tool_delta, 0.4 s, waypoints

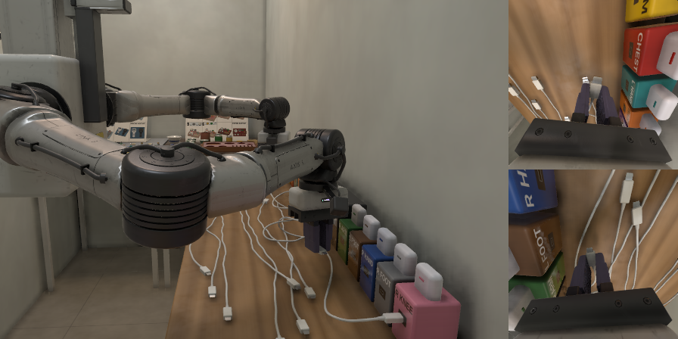R 118 283 692, 2 100 -5, -94 0 -35, 12. L 65 244 1245, 2 100 5, 97 -1 -23, 15. Base. Camera 333, 0 21 98, 100 -1 0

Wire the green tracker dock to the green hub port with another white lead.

R495503473503500447488 L403529492498500551485 B500500500
